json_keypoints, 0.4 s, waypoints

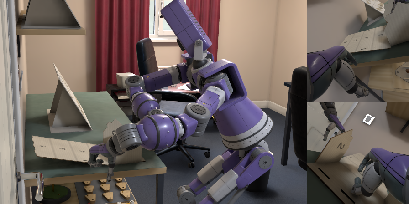R 488 228 843, 52 33 -79, 67 42 61, 9, tips 16 29 106, 18 62 108, 6 44 75, -10 41 66. L 581 469 861, 15 -18 -97, -61 76 -24, 49, tips 15 -3 124, 15 -90 126, 6 -44 74, -10 -41 66. Base. Camera 639 1829 1460, -17 -95 -25, -99 16 3
{"right": {"points": [425.8, 188.6, 937.7, 478.5, 221.6, 834.1, 497.8, 233.6, 851.8], "thumb": [16.4, 29.1, 105.6], "index": [17.8, 62.1, 107.8], "middle": [6.5, 43.7, 74.5], "ring": [-9.9, 40.7, 65.8]}, "left": {"points": [562.8, 491.5, 977.7, 560.1, 495.5, 853.0, 602.1, 443.5, 869.4], "thumb": [15.3, -3.0, 124.5], "index": [14.9, -90.3, 125.7], "middle": [6.1, -43.5, 74.0], "ring": [-9.8, -40.6, 65.8]}, "base": [0.0, 0.0, 0.000]}

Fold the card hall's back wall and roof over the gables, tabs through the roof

{"right": {"points": [429.7, 190.4, 925.7, 485.5, 224.7, 824.7, 499.3, 233.2, 837.2], "thumb": [17.4, 34.1, 106.7], "index": [18.6, 53.9, 107.9], "middle": [6.5, 43.8, 73.8], "ring": [-9.9, 40.6, 65.2]}, "left": {"points": [565.3, 491.3, 975.7, 562.4, 495.1, 851.1, 603.7, 443.2, 867.2], "index": [14.8, -90.2, 125.7], "middle": [6.1, -43.6, 73.3], "ring": [-9.8, -40.7, 65.8]}, "base": [-0.4, 0.4, 0.000]}
